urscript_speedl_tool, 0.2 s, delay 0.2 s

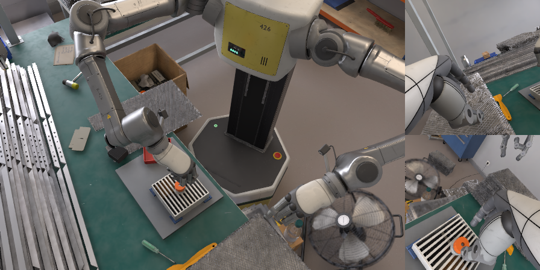R -40 904 485, 0 100 0, 86 0 -51, 27, tips 14 20 134, 17 81 136, 7 47 81, -11 43 72. L 204 806 332, -52 85 -7, 70 47 54, 23, tips 14 -23 134, 16 -78 135, 7 -47 80, -11 -43 71. Base. Camera 1026, 2 82 58, 100 -2 0

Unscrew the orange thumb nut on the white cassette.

speedl(in_tool([0.000, 0.000, 0.000, 0.00, 0.00, 0.00]), a=5) # right
rq_move(188) # right
set_thumb([0.000, 0.000, 0.000]) # right
set_index([0.000, 0.000, 0.000]) # right
set_middle([0.000, 0.000, 0.000]) # right
set_ring([0.000, 0.000, 0.000]) # right
speedl(in_tool([0.000, 0.000, 0.000, 0.00, 0.00, 0.00]), a=5) # left
rq_move(198) # left
set_thumb([0.000, 0.000, 0.000]) # left
set_index([0.000, 0.000, 0.000]) # left
set_middle([0.000, 0.000, 0.000]) # left
set_ring([0.000, 0.000, 0.000]) # left
set_base([0.000, 0.000, 0.00])
